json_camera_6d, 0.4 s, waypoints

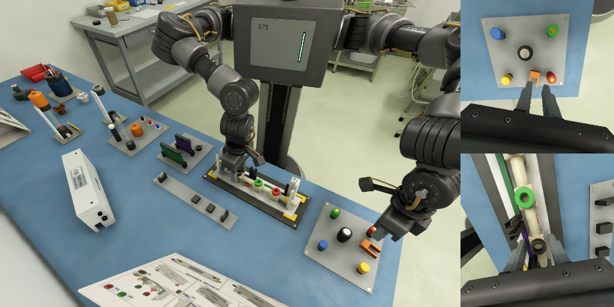R 27 68 728, 4 68 73, -56 62 -55, 42. L 365 191 535, 4 68 73, 76 -49 42, 20. Base. Camera 623, -4 -68 -73
{"right": {"position": [0.027, 0.068, 0.728], "rotation": [0.827, 0.389, -0.407, -0.561, 0.620, -0.548], "gripper": 0.042}, "left": {"position": [0.365, 0.191, 0.535], "rotation": [-0.645, -0.542, 0.539, 0.763, -0.494, 0.416], "gripper": 0.020}, "base": [0.000, 0.000, 0.000]}

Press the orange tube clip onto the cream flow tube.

{"right": {"position": [0.024, 0.050, 0.707], "rotation": [0.826, 0.390, -0.407, -0.562, 0.620, -0.548], "gripper": 0.042}, "left": {"position": [0.364, 0.192, 0.536], "rotation": [-0.641, -0.498, 0.585, 0.764, -0.493, 0.417], "gripper": 0.020}, "base": [0.000, 0.000, 0.000]}
